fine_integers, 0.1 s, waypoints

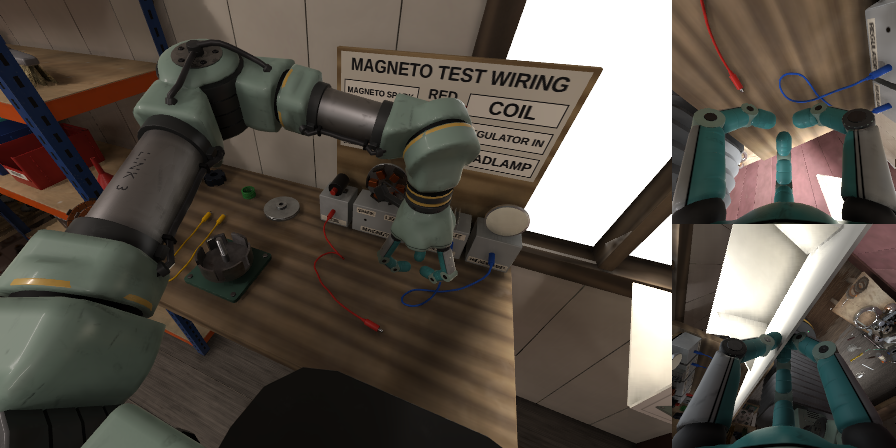R 389 -524 322, 0 0 -100, -100 2 0, 0, tips 0 -11 146, 4 2 146, -5 2 145. L 444 22 124, 5 -8 -100, 100 -2 5, 20, tips 0 19 131, 16 -9 131, -15 -9 131. Base. Head 23 42. Camera 103 30 507, 69 29 -67, 38 -92 0
38893,-52412,32228,21978,-22422,-80,0,0,-1084,14567,443,222,14569,-502,228,14532,44350,2248,12397,21806,21336,-261,2048,0,1927,13117,1600,-922,13054,-1468,-853,13050,0,0,0,3948,7276

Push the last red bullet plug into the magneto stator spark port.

38873,-52349,32356,22045,-22443,-137,3290,0,1460,12874,-2662,-1567,11561,2472,-1452,11646,40180,7186,11948,26797,15875,-193,1764,0,1864,13124,1534,-846,13128,-1461,-839,13040,35,-2,-8,3933,7275
